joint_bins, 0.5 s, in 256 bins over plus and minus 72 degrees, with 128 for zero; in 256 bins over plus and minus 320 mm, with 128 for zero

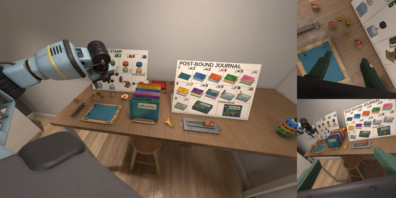R joints 30 49 63 143 -60 87 12, 295 -319 320, 62 73 -28, 71 -68 -21, 110. L joints 127 73 -92 106 -115 102 103, 494 515 157, 17 46 -87, 96 -28 4, 60. Torso joints 406. Base. Head 30 40. Camera 187 43 463, 67 38 -64, 50 -87 0

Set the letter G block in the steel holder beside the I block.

128 128 128 128 128 128 128 255 115 149 123 128 111 104 108 140 128 128 128 128 128 128
